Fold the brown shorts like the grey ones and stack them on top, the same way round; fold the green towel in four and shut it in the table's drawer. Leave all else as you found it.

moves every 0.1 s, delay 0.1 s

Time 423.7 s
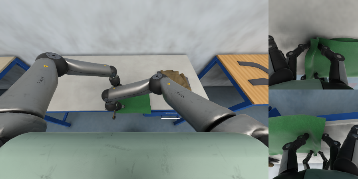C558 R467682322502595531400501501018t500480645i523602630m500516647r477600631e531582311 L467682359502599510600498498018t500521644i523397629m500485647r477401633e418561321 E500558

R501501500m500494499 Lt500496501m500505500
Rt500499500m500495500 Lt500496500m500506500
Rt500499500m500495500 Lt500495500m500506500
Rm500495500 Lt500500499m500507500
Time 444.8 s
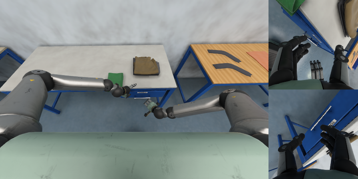C558 R535693331487578561435447554042t500467644i523527646m500527646r477527646e611589292 L487668353529581551562443554075t500578644i523475647m500485647r477479647e397574307 E500558

R491517509505511511500t500507500i500498500m500497500r500498500 L469506497502488491500
R492517510505511511500t500515496i500493498m500493498r500493498 L471507497502489491500
R492516511505511511500t500501500i500501500m500501500r500501500 L472509497502489491500
R493516510504510510500 L473510498502489491500
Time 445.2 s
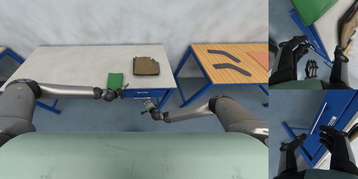C558 R532701337486571569455434560030t500476643i523523646m500524646r477524645e604599290 L475672352530576558543435563075t500578644i523475647m500485647r477479647e386576297 E500558

R493515511504510510500t500494502 L475511498502490492500
R493515511504509510500 L477511498502490492500
R493515511504509509500e480517496 L478512497502490493500
R494513511504509508500 L480511497502491493500
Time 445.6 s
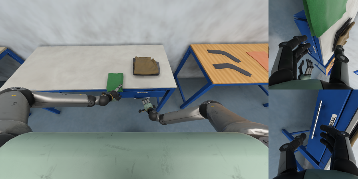C558 R529707342486565574474425561040t500470645i523528647m500528647r477528646e597607287 L464677352529571565525429566075t500578644i523475647m500485647r477479647e381580290 E500558

R494512511503508508500 L480511498501492493500
R495512510503508507500 L483510498501492494500
R494511509503507507500 L484510498501492495500
R495510509503506507500 L487509498501493495500
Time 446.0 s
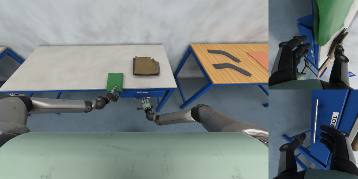C558 R526713347488560579490420559040t500470645i523528647m500528647r477528646e588613284 L456681351527567569509427568075t500578644i523475647m500485647r477479647e379583285 E500558

R496508509502506506500 L488508499501494495500e501505497
R497508506502505505500 L490507498501495496500
R498504504 L494504499501497498500
hold
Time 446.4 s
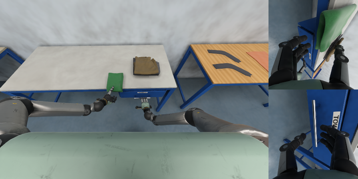C558 R525716350489557581500418557041t500470645i523528647m500528647r477528646e583617281 L452685351526565572500426567075t500578644i523475647m500485647r477479647e379585283 E500558

R500498499500501500500
R501499499
hold
hold
hold
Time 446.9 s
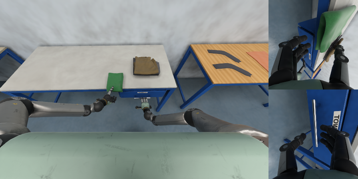C558 R525716350490557581500418558041t500470645i523528647m500528647r477528646e583617281 L452685351526565572500426567075t500578644i523475647m500485647r477479647e379585283 E500558

L502499499
R502499500 L503499499
hold
hold
R500499499
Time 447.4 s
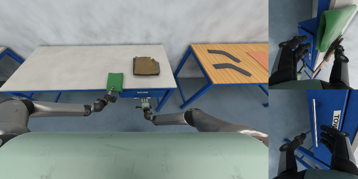C558 R525716351490557581500418558041t500470645i523528647m500528647r477528646e583617281 L452685351526565572500426567075t500578644i523475647m500485647r477479647e379585283 E500558

hold
R500499500
R500501502
R500502503
R500503503
R500503504
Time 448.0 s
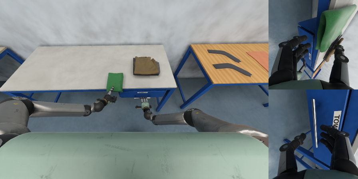C558 R525717352490557581500418558041t500470645i523528647m500528647r477528646e581617281 L452685351526565572500426567075t500578644i523475647m500485647r477479647e379585283 E500558

R500503504
R501502503
R500502503
R500503504
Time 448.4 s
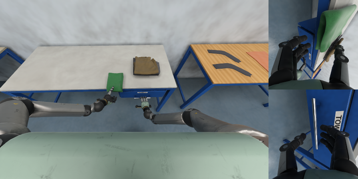C558 R525718354490557581500418558041t500470645i523528647m500528647r477528646e580618281 L452685351526565572500426567075t500578644i523475647m500485647r477479647e379585283 E500558

R500503504
R500502504
R500502503
R500503503
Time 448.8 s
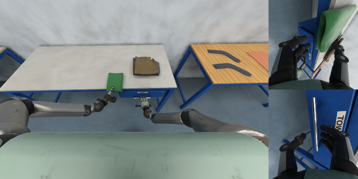C558 R524720356490557581500418557041t500470645i523528647m500528647r477528646e577618281 L452685351526565572500426567075t500578644i523475647m500485647r477479647e379585283 E500558

R500503504
R500502504
R500502503
R500503503
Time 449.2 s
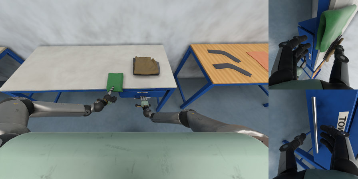C558 R524721358490557581500418558041t500470645i523528647m500528647r477528646e575619281 L452685351526565572500426567075t500578644i523475647m500485647r477479647e379585283 E500558

R500503504500499500500
R500502504
R501501504
R501502504
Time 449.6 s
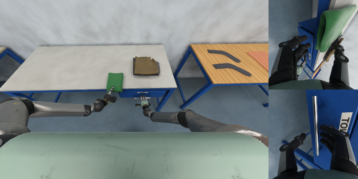C558 R524723360489557581500418558041t500470645i523528647m500528647r477528646e573620281 L452685351526565572500426567075t500578644i523475647m500485647r477479647e379585283 E500558

R500503504
R499502503
R500501502
hold
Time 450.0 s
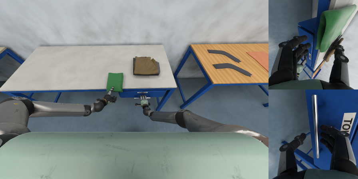C558 R524724362489557581500418558041t500470645i523528647m500528647r477528646e570620281 L452685351526565572500426567075t500578644i523475647m500485647r477479647e379585283 E500558

hold
Rt500501500i500499500m500499500r500499500
Rt500505500i500495500m500496500r500496500
R501497500m500495500r500495500
R501496501t500505500i500495500m500495500
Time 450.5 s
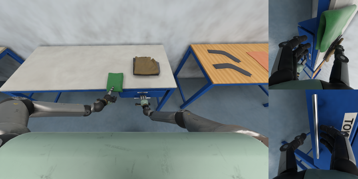C558 R524724362489557581500418558035t500473645i523525647m500525647r477525646e570620281 L452685351526565572500426567075t500578644i523475647m500485647r477479647e379585283 E500558

R500497501t500505500i500495500m500495500r500496500
R500497501t500505500i500495500m500495500r500496500
R501497501501501501500t500505500i500495500m500495500r500496500
Rt500505500i500495500m500495500r500496500
